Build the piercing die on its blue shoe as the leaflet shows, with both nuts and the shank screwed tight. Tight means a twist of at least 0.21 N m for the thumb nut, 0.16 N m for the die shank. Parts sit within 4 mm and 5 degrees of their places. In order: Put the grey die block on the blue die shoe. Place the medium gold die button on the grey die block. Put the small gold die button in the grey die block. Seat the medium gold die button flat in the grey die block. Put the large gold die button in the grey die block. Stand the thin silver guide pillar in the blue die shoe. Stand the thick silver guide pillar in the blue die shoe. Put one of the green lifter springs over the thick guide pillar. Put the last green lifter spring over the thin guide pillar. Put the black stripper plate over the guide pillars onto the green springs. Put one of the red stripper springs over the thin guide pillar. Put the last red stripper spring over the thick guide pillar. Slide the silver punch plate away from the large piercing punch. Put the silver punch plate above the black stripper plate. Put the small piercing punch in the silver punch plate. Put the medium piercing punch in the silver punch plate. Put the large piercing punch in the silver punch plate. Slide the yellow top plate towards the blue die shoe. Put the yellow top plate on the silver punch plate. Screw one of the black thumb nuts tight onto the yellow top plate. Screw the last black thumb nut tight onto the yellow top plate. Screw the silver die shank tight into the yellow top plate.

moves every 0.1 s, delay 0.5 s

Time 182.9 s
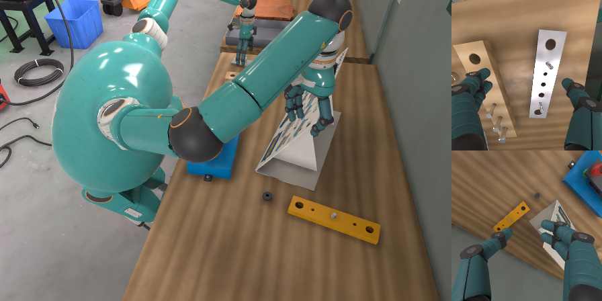C545 R550617388501600501449499586045t500468646i512531647m488530647e496593349 L521680574499600500536500593115t500567646i512435646m488435646e451608591

B522518575
B521517573
B520516569
B519515563
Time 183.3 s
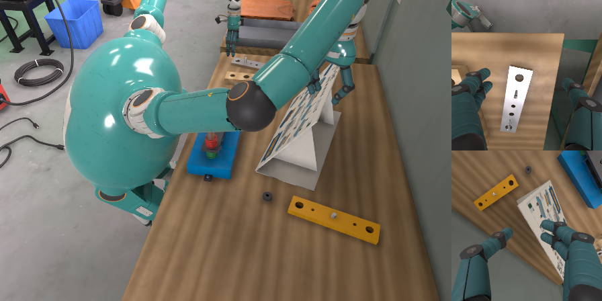C545 R568617420500600501434499575045t500468646i512531647m488530647e522593373 L505680598499600500517500598115t500567646i512435646m488435646e432608602

B516513555
B513510544
B509507531
B506504518
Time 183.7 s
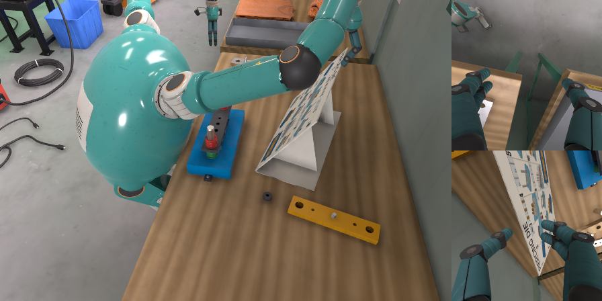C545 R580617462500600501419499559045t500468646i512531647m488530647e546593406 L480681622499600500495500600115t500567646i512435646m488435646e408608609

hold
hold
hold
hold
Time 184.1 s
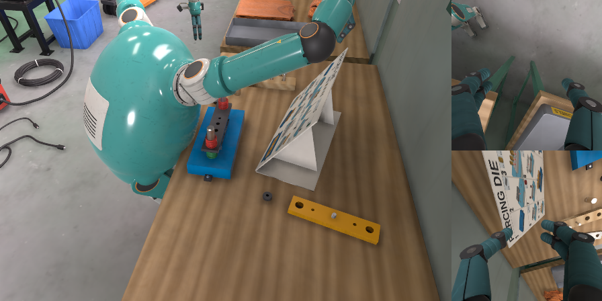C545 R583617490500600501412499547045t500468646i512531647m488530647e557593429 L462681634500600500482500598115t500567646i512435646m488435646e392608611

hold
hold
hold
hold
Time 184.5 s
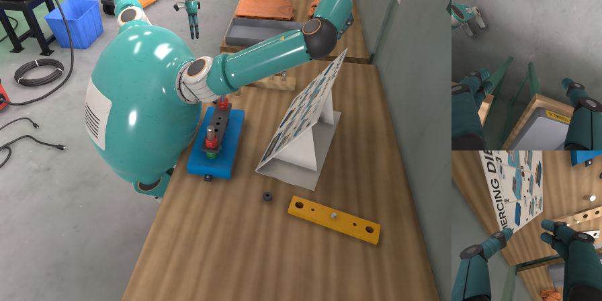C545 R583617491500600501411499546045t500468646i512531647m488530647e558593430 L460680634499600500481500598115t500567646i512435646m488435646e391608612

R496500504500497500500t500494500i500506500m500506500 L503500497500501500500t500494500i500507500m500507500
R491501509500494500500t500485500i500514500m500515500e498495503 L508500494500502500500t500489500i500512500m500512500
R484505517500488500500t500478500i500521500m500522500e497492506 L515500488500504500500
R477510525500482500500 L522500481500506500500t500492499i500505500m500505500
R471521535500476500500i500511500 L531500474500509500500t500502500i500503500m500503500
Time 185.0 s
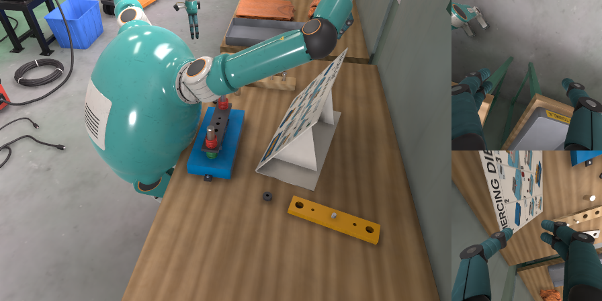C545 R583617492500600501411499546045t500468646i512531647m488530647e558593430 L460681634499600500481500598115t500567646i512435646m488435646e391608612

R467532544500471501500 L538500469500511500500t500490502i500512501m500512501
R467541550500468501500e507508531 L543500465500512500500t500500499i500501500m500501500
R469547553501466501500e507510537 L545500463499513500500t500499499i500501500m500501500e545487501
R472550555501466501500e506515544 L546500462499513500500t500502499i500495500m500495500e548487498
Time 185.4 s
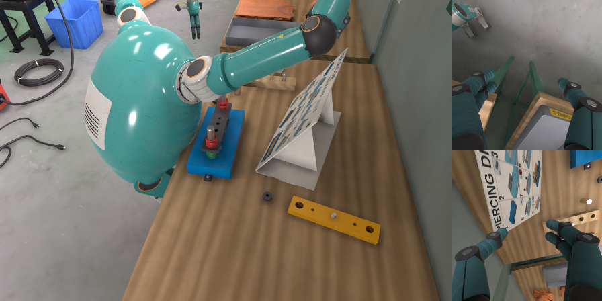C545 R578618497500600501406500534077t500452646i512546647m488546647e557592433 L465680631499600500485500599095t500557646i512445646m488446646e396607613

R476551556501466501500e504519550 L546500462500513499500i500497500m500497500e549490495
R481552558500466500500e501524555 L546501462500513499500
R485550560501466500500e498531558 L546499462500513500500
R490550560501467501500e493535558 L544500464500512500500e530497494
